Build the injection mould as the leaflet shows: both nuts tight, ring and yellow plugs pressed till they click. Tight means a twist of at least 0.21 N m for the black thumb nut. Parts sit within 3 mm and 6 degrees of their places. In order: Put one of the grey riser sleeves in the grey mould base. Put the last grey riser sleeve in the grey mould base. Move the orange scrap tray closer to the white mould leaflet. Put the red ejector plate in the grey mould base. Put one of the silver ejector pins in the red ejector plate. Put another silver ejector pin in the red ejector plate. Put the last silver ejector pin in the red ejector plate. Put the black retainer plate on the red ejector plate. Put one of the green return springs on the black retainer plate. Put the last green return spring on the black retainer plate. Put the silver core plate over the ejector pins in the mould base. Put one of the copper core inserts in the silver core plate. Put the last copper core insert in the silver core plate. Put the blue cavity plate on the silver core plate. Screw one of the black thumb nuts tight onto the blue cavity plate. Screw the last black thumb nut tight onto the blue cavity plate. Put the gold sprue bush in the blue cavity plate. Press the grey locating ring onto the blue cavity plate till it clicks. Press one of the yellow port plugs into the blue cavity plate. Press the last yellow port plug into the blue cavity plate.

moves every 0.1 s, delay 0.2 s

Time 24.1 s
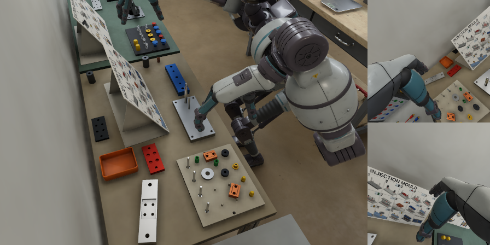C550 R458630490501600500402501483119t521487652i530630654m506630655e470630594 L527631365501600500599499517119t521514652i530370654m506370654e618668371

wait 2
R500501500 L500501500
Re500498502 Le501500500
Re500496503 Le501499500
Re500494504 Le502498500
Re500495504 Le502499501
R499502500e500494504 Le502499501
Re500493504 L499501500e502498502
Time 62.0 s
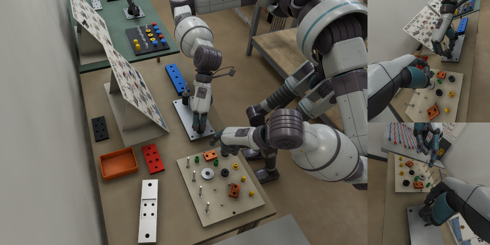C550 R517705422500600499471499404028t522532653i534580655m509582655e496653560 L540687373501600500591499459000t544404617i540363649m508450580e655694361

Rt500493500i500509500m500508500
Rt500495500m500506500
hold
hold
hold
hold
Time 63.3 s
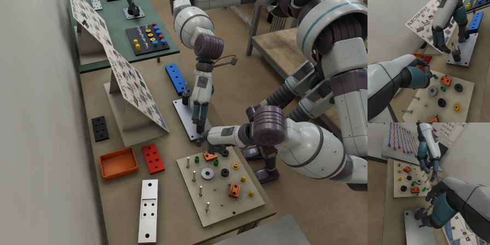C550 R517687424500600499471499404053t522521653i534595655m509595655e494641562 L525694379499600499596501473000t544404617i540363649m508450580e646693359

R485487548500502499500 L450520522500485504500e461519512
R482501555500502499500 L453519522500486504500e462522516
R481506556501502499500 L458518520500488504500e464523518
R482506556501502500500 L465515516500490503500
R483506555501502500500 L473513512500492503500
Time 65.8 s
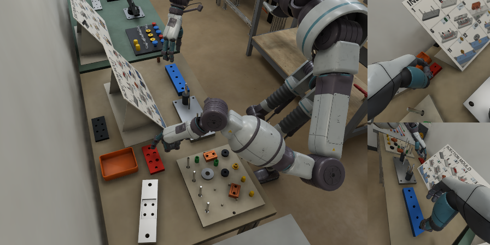C550 R486688518500600501458500409071t521512653i534603655m509604655e531641650 L490710393492600499599508509000t544404617i540363649m508450580e620707369

L501531498
L501521498
L500511500
L501508501i499502501
L504506503
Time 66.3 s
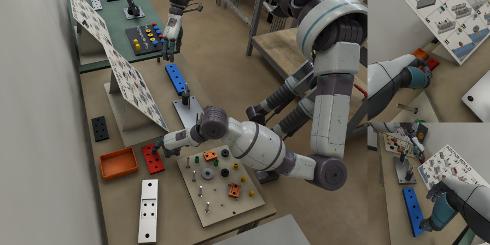C550 R487688517500600500458500409071t521512653i534603655m509604655e531641650 L491719392491600500599509508000t544404617i541362649m508450580e625710371

L508506505i499504502
L511505507i500506502
L513504507
L514503508i501509504
L513504507i501509504
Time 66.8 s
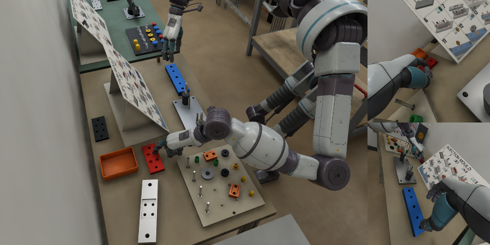C550 R486688517500600500458501409071t521512653i534603655m509604655e531641650 L493720394489599500599511509000t544404617i540358647m508450580e629711372

L513504507
L512504507i500511504
L512504507
L510502506i499512504
L507494504i499512504
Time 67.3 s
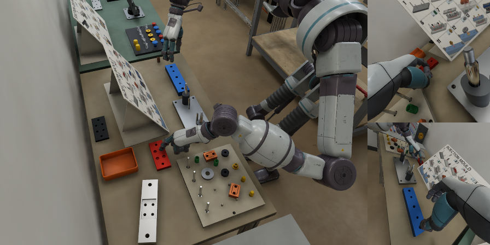C550 R487688517500600500458500409071t521512653i534603655m509604655e531641650 L499719398489599500599511509000t544404617i541360648m508450580e634711372

L503484502i499512504
L501473500i500509503
L500468500i500497499
L500471500i500493498
L500477501i500492497
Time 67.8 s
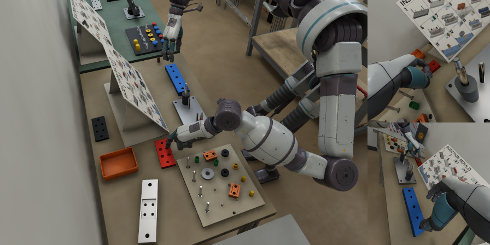C550 R486688517500600501458501409071t521512653i534603655m509604655e531641650 L502712399491600500599509508000t544404617i540373652m508450580e631708368

L500487500
hold
hold
hold
hold
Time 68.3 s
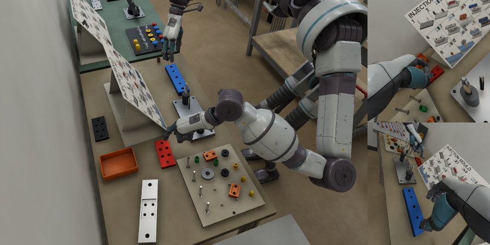C550 R486688517500600501458501409071t521512653i534603655m509604655e531641650 L502704399492600500599508508000t544404617i540364649m508450580e627705367

L489500493500504500500
L476500485500509500500
L462500475500514500500e473491495
L455502470500517500500e466490497
L450502467500518500500
L450501468500518501500
